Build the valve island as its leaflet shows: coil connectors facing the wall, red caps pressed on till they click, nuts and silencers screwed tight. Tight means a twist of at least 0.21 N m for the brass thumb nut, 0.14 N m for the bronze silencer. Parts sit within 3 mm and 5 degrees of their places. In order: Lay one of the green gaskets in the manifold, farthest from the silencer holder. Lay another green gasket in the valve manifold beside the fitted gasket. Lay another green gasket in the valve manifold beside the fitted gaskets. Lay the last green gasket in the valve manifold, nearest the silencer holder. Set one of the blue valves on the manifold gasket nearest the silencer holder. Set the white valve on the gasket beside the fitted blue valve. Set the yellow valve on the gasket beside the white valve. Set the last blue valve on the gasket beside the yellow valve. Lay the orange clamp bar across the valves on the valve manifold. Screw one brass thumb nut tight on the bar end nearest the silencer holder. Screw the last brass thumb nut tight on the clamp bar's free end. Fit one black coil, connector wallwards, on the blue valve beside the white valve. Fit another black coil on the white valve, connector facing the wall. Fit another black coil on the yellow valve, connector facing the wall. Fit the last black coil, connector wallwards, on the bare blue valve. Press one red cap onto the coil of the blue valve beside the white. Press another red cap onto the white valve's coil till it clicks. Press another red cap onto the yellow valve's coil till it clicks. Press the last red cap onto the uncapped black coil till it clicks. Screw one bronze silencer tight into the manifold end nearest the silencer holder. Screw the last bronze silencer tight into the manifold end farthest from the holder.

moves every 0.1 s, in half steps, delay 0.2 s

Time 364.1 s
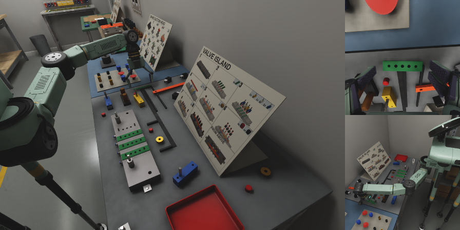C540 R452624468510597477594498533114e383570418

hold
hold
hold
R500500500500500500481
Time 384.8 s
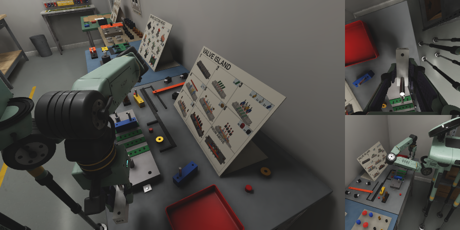C540 R466596302500600499400500498026e460557390

R481490616502558501500e363490590
R482496617502558501500e352494578
R479498618502558501500e347498563
R479502618502556501500e346502546
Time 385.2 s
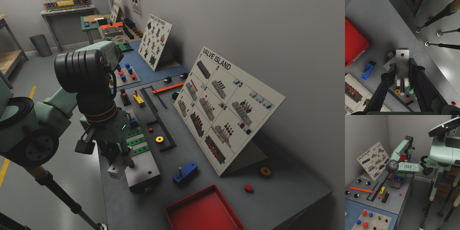C540 R462593327501600499408501539026e432556409

R479506618503556500500e346506533
R481516616503558500500e351508518
R482528609502556501500e363504502
R486544592502550501500e382504495
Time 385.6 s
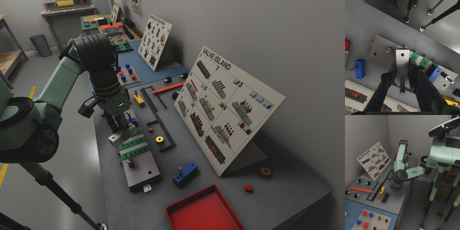C540 R458594351501600499432501573026e399558417

R488556572503544500500e417516494
R493556544503530500500e456528501
R498548520501514498500e480528504
R500528506501506498500
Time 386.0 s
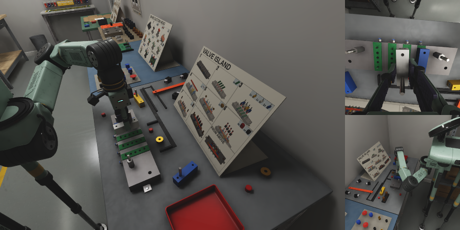C540 R455605367500600500458500591026e381562416

R499510502
hold
hold
R498500499499500502500
